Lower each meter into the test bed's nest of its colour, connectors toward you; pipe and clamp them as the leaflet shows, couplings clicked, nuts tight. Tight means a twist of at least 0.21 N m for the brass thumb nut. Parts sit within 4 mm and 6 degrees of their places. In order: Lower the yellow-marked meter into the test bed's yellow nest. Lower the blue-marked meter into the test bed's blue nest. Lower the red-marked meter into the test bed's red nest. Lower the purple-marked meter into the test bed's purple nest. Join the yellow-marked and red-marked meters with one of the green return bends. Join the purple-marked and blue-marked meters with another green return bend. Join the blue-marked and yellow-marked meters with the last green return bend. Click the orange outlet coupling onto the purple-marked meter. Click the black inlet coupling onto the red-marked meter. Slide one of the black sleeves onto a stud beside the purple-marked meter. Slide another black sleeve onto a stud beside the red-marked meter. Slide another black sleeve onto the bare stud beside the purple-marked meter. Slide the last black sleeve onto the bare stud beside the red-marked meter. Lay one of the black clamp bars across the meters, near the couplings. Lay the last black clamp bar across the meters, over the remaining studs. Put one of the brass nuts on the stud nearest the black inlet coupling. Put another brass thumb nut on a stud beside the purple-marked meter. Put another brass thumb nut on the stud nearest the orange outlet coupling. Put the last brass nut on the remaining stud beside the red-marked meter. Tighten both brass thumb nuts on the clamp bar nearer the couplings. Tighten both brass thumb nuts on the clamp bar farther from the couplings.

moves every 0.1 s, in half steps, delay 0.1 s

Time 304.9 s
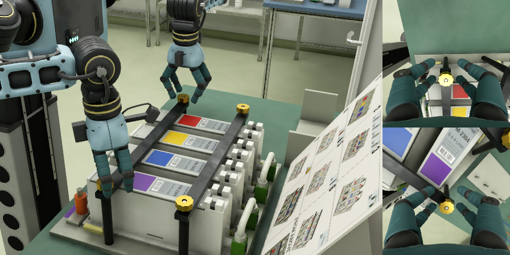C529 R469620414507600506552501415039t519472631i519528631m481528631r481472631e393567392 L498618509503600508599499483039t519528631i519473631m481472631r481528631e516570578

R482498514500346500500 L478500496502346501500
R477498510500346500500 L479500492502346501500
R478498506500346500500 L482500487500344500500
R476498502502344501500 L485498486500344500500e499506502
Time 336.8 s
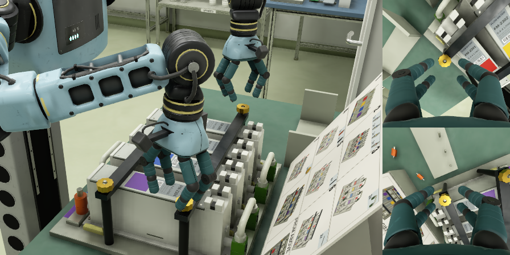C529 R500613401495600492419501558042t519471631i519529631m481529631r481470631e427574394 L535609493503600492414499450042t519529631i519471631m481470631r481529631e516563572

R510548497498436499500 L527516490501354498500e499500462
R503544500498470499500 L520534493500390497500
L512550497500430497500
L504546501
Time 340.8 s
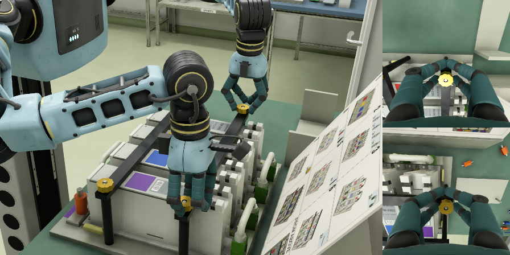C529 R503620400509600497453501412000t519491627i519505625m481519631r481480631e428583396 L535618496505600507585500448000t519507628i519495627m481479631r481519631e516565565

R484498488500644500500 L512500487498648499500e502496501
R486498495500606500500 L507498490498610499500e500496500
R491498498500562500500 Le500500500
hold
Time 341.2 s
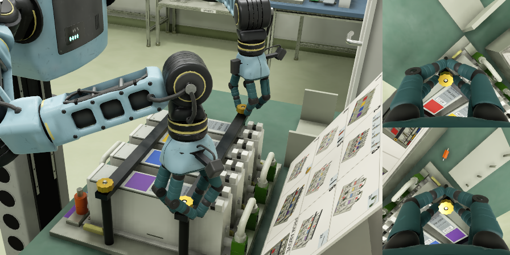C529 R502620399506600493410502457000t519491627i519505625m481519631r481480631e428584396 L538618494508600502536499407000t519507628i519495627m481479631r481519631e516564565

hold
hold
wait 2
R500496503500498500500 L498500503500498500500
R502496504500488500500t500498500i500502501m500486494r500515494 L498498506500488500500t500499499i500504498m500518493r500482493
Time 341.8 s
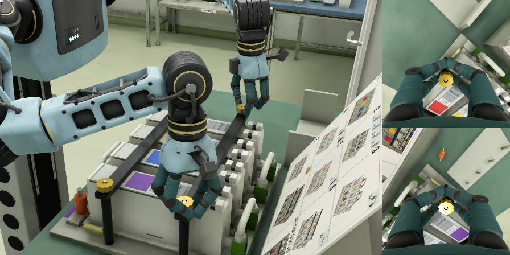C529 R502620399505600492408502461000t519491627i519505625m481519631r481480631e428585396 L538618494508600502533499406000t519507628i519495627m481479631r481519631e516564566

R507496508500450500500t500490502i500512504m500496498r500505498 L494498511500450500500t500509502i500492502m500507497r500494497
R510496513500406500500t500484503i500520505m500505500r500495500e502488497 L491498516500406500500t500518503i500481504m500496500r500505500
R512496517500372500500t500484503i500521504m500507500r500492500 L485498516500372500500t500519503i500478504m500493500r500508500
R511496518498356499500i500514503m500507500r500491501 L482498517500354500500m500492500r500508500e501500496
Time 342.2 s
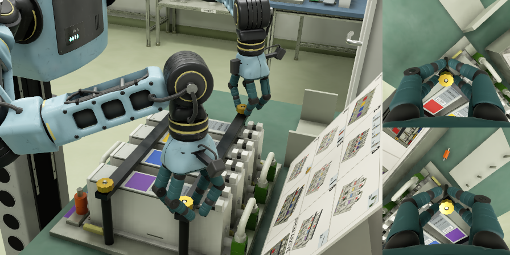C529 R503620400506600494418502443014t519483629i519513628m481522631r481479631e428584396 L538618495508600504551499414008t519514629i519489629m481479631r481521631e516565566

R507498520500350500500r500495500 L479498512500348500500e499502494
R503498520500348500500m500502500 L478498509500346500500m500498500r500502500e500500493
R499500522500346500500 L476498505500344500500e500502493
R495500524501346498500i500501500 L477500500500344500500
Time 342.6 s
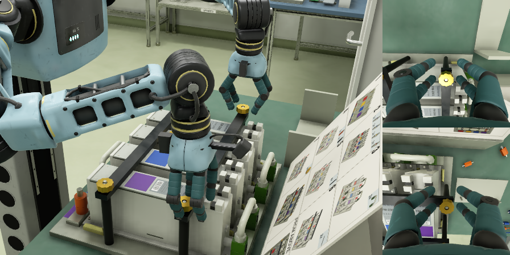C529 R504620400509600500492501400038t519473631i519527631m481528631r481472631e428582395 L533617496502600508599499486038t519527631i519473631m481472631r481528631e516565566

R490498523501346498500 L478500496500344500500
R486498522501346498500 L480500493500346500500
R484498518500346500500 L483500490502346501500e499508494
R482498514500346500500 L484500485499346502500e500506497
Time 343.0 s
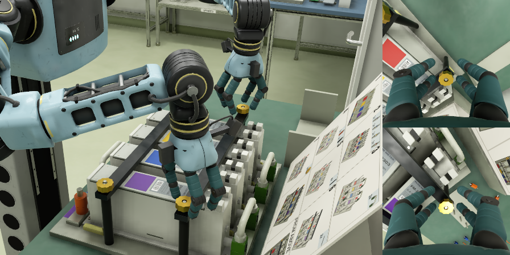C529 R504620402507600507560501420039t519473631i519527631m481528631r481472631e427581395 L530618494497600508583498556038t519527631i519472631m481472631r481528631e516566565

R480498510500346500500 L489500482499344502500e500504497
R478498506500346500500 L493498482500344500500e499506502
R476498502500346500500 L499498482500344500500e499504502
R477498498500348500500 L503498482500344500500e500500500
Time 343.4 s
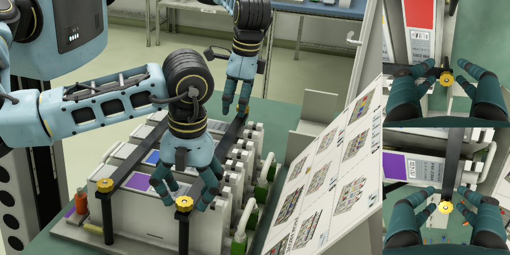C529 R503620403500600509600501490039t519473631i519528631m481528631r481472631e427580395 L529618490492600503515499599039t519527631i519472631m481472631r481528631e516567565

R479498494500348500500 L508498483498346499500
R482500491499346502500 L511500486497346500500
R484498488499346502500e507492500 L514498488497346500500
R489498484499346502500e506486499 L516500492497344500500
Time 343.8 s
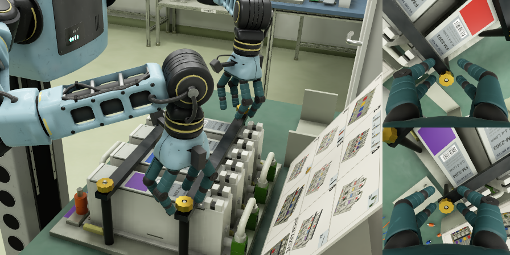C529 R501620403493600505568501574039t519473631i519528631m481528631r481472631e427579394 L532618486493600495429499570039t519527631i519472631m481472631r481528631e516567565

R492498481499346502500 L518498496500344500500
R496500482500346500500 L520498500500344500500
R499498482500346500500 L519498504500346500500e500494500
R503498482500346500500 L520500507498346499500e500496500
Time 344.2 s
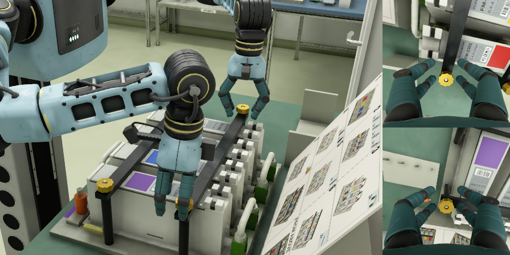C529 R501620402491600499502501600039t519473631i519528631m481528631r481472631e427577394 L536618486498600492400499505039t519527631i519472631m481472631r481528631e516567565

R508498483500346500500 L518500513498346499500e501490498
R512498487498346499500 L515498516498344499500
R516498489498348499500 L510498520500344500500
R518498493498354499500 L507498520500352500500
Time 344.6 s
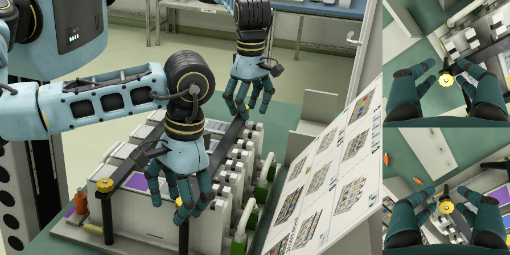C529 R500620401495600493428501569039t519473631i519528631m481528631r481472631e427576394 L539618488505600493429499430039t519527631i519472631m481472631r481528631e516566566

R512498497498392499500 L504500518501392498500
L502500511501436498500
hold
hold
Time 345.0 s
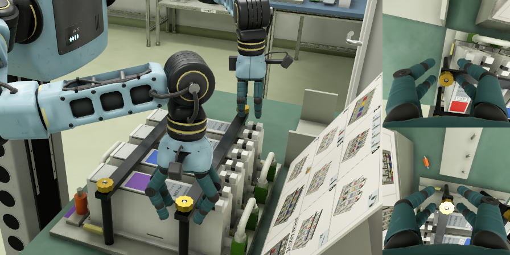C529 R501620400500600491401501510039t519473631i519528631m481528631r481472631e427576394 L539618492509600498488499401039t519527631i519472631m481472631r481528631e516566566

hold
hold
R498496503500502500500t500505500i500494500m500494500r500505500 L499498502500504500500t500494500i500506500m500506500r500494500
R498496503500504500500t500511500i500488500m500488500r500511500 L499498502500506500500t500488500i500512500m500512500r500488500
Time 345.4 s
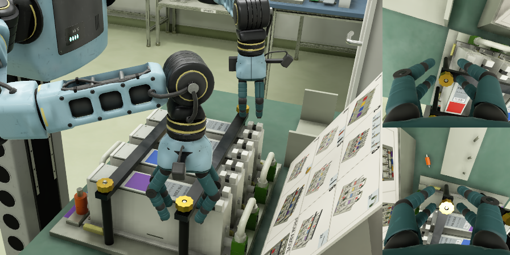C529 R501620400501600491400502509037t519473631i519527631m481527631r481473631e426576394 L539618492509600498490499400037t519526631i519473631m481473631r481527631e516566566

R498496503500506500500t500511500i500488500m500488500r500511500 L497498500500508500500t500488500i500512500m500512500r500488500
R498498503500514500500t500511500i500489500m500488500r500511500 L497498500500516500500i500511500m500512500r500489500
R492498504499552502500t500504500i500494499m500501499r500499500 L495500496500552500500t500500499i500502498m500504498r500496498
R485500506499594502500t500504501i500496500m500501499 L493500490500594500500t500498497i500506496m500511495r500489495e500496500
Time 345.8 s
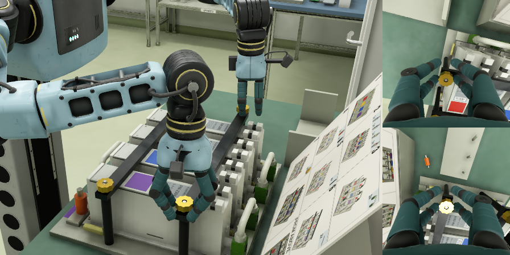C529 R501620400500600491401501517012t519486631i519514631m481522632r481479632e427576394 L539617491509600498481499402014t519515631i519485631m481479633r481521633e516566565

R482500511499628502500t500501499i500496498m500491497r500507498e506502502 L490502487499628502500t500493495i500512493m500518491r500482491e500498500
R482500514500644500500t500505497i500490495m500483495r500515495 L486500485499646502500t500492496m500519492r500481492e500500497
R484500518500650500500t500509495i500484492m500477492r500521492 L482498487499652502500e499506502
R487498520500652500500t500509496i500485493m500477491r500521492 L480498490498654499500t500498500i500503499e501502496
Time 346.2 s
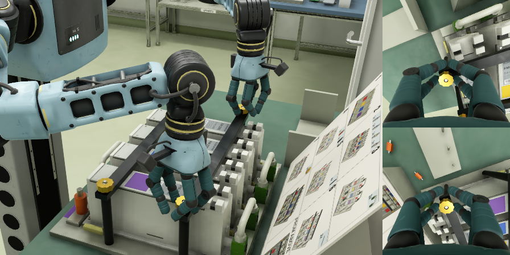C529 R500620401494600493436501577000t519491628i519506627m481520631r481480631e427576394 L538618488504600493421499439000t519509627i519495625m481480631r481520631e516566565

R490498523500654500500t500506498i500491496 L478498496498654499500
R495498524500654500500t500504498 L476498499500654500500
R499498524500654500500 L476498505500654500500
R505498524502654501500 L477498508499656502500e500500493
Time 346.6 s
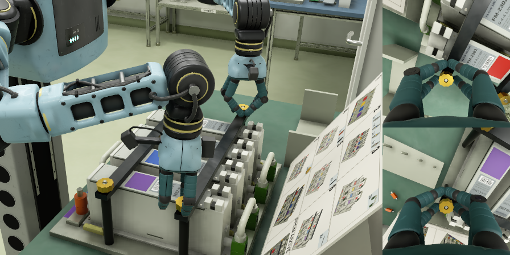C529 R500620402491600499503501600000t519492628i519504627m481520631r481480631e427578394 L535618486499600492400499506000t519509627i519495626m481480631r481520631e516566566

R509498522502654501500 L479498512499656502500
R513498520500654500500 L481498516500656500500
R515500516500652500500r500521492 L486498519500654500500
R518500513500652500500e503504502 L489498522500654500500
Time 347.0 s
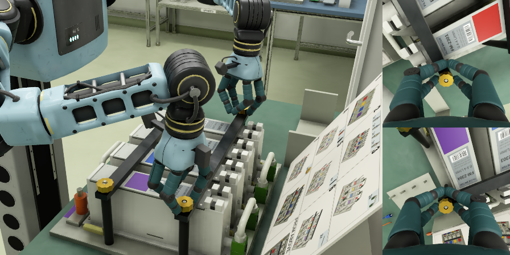C529 R502620403493600506575502566000t519492628i519504627m481519631r481480631e427579395 L531618486493600495437499578000t519509627i519495626m481480631r481520631e516567566

R518498509500652500500 L493498522502654501500
R519498504500654500500 L498498523502654501500
R518498499501654498500 L502500524500656500500e500496493
R518498496501654498500 L506500522500656500500e500492493
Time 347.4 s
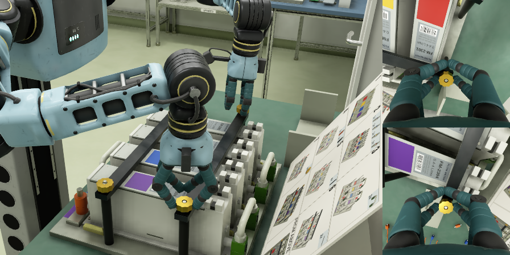C529 R503620403499600509599502490000t519492628i519504627m481519631r481480631e428580395 L529618490491600502515499599000t519509627i519495626m481480631r481520631e516567565

R516498492500654497500 L510498520500656500500e500488497
R514500488500652500500 L514498518501654498500
R511500486498652499500 L516498515501654498500
R506498485500652500500 L517498510501654498500
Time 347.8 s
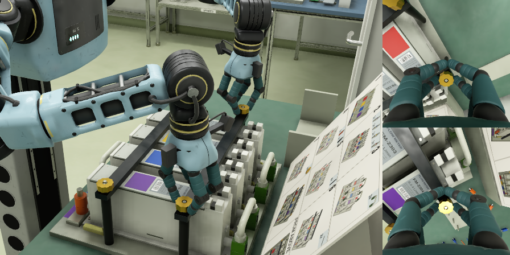C529 R504620402506600507560502420000t519492628i519504627m481519631r481480631e427581395 L530618494496600507583500556000t519509627i519495626m481480630r481520631e516566565

R503498482498654499500 L518498506500654500500
R500498483498654499500 L519498502500656500500e501492496
R495500484498654499500 L520498497500656500500e501490498
R489498484498654499500 L518498493498656499500e500492500
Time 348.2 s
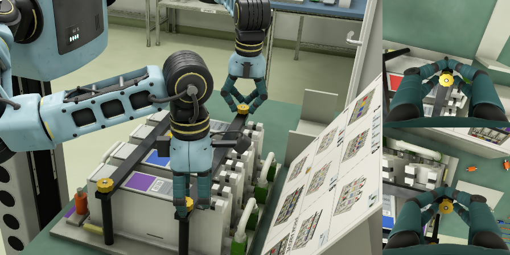C529 R504620400509600500483502402000t519492628i519504627m481519631r481480631e427583396 L533618496502600508597500476000t519509627i519495626m481480630r481520631e516566565

R485498486498654499500e506502502 L516498489498654499500e500494500
R486498489500646500500 L512498487498646499500e500496500
R488498493500608500500 L508498489498608499500
L502498494498564499500
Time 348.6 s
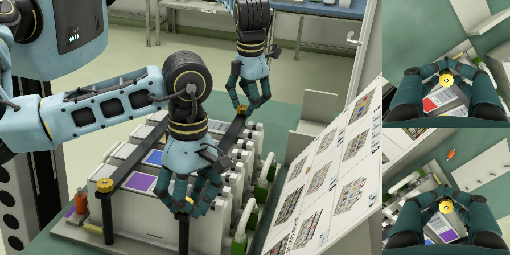C529 R502620400506600493413502450000t519492628i519504627m481520631r481480631e428583396 L538618494508600503544500410000t519509627i519495626m481480630r481520631e516564565

hold
hold
L499498502
hold
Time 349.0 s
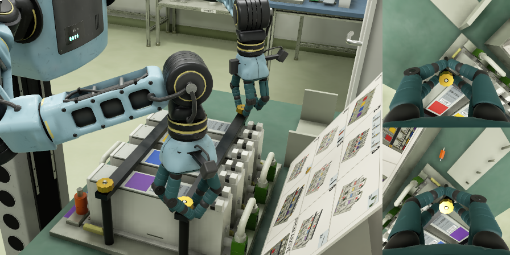C529 R502620399505600492408502460000t519492628i519504627m481520631r481480631e428583396 L538618494508600502533499406000t519509627i519495626m481480630r481520631e516564566

hold
L499498502500498500500
R500498503500488500500t500501499i500497498m500482493r500517493 L498498503500488500500t500502501i500498501m500514495r500485495
R505498506500450500500t500492502i500509503m500494498r500506498 L494498508500450500500t500510502i500489503m500504498r500495498
R510498510500406500500t500483503i500521504m500505499r500495499 L490498513500406500500t500517503i500480505m500495500r500505500
R511498516498370499500t500482503i500523504m500508500r500492500 L485498516500372500500t500516503i500480505m500493501r500508501
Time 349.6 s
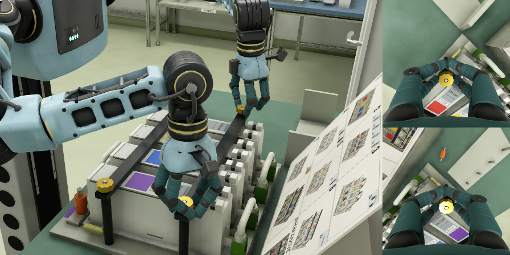C529 R502620400505600493411502455000t519490628i519504627m481520631r481480631e428583396 L538618494508600502539499408002t519511628i519493626m481479631r481520631e516564566

R510498520498354499500m500508500r500491500 L482498517500354500500m500493501r500508500e501502496
R506498522498348499500r500494500 L480498513500348500500e501498496
R505496524500348500500m500502500r500498500 L478498509500344500500m500498500r500502500
R500496523500346500500 L476498505500344500500
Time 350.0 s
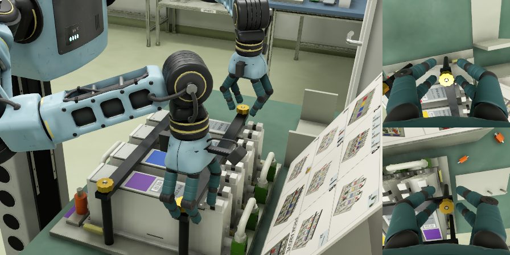C529 R503620400509600498473501404038t519472631i519526631m481528631r481472631e427582395 L534618496504600507594499466037t519527631i519474631m481472631r481528631e516565566

R498498523500346500500m500499500 L477498500502344501500
R492500521500346500500 L478500496502346501500
R487498520500346500500 L480500493502346501500e499506494
R482498517502346501500 L483500490500346500500e500504497
